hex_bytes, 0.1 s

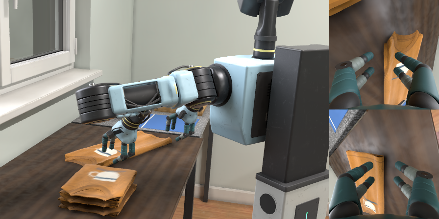R 75 542 1748, -39 87 30, 69 49 -53, 42, tips 18 -29 131, 19 29 131, -19 29 131, -19 -29 131. L -143 539 1462, -39 87 30, -69 -49 53, 42, tips 18 29 131, 19 -29 131, -19 -29 131, -19 29 131. Base. Camera 602, 1 25 97, 100 -6 0

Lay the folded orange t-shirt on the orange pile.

8007B977D73C8018029E480080080080080080080080080080080080080084D7868C98007FE9FB800800800800800800800800800800800800800800800
